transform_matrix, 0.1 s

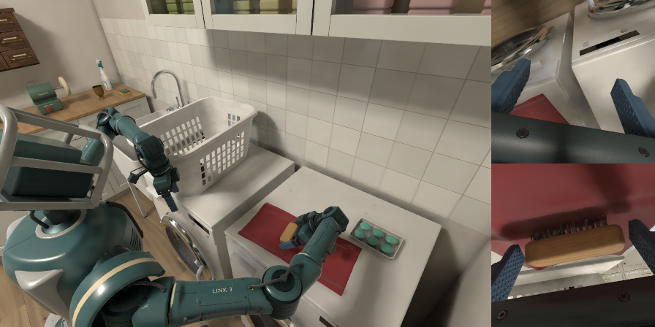R 558 -264 876, -14 65 -75, -98 -20 0, 110. L 311 47 1045, 8 -6 -100, 58 81 0, 86. Camera 70 -585 1614, 55 59 -58, 69 -72 -7
right matrix: 0.148 -0.980 -0.135 0.558 -0.732 -0.200 0.652 -0.264 -0.666 0.003 -0.746 0.876; gripper: 0.110
left matrix: -0.811 0.580 0.080 0.311 0.577 0.815 -0.055 0.047 -0.098 0.001 -0.995 1.045; gripper: 0.086

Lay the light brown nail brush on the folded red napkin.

right matrix: 0.148 -0.980 -0.135 0.558 -0.732 -0.200 0.651 -0.264 -0.665 0.002 -0.747 0.876
left matrix: -0.811 0.580 0.081 0.311 0.577 0.815 -0.055 0.047 -0.098 0.002 -0.995 1.045
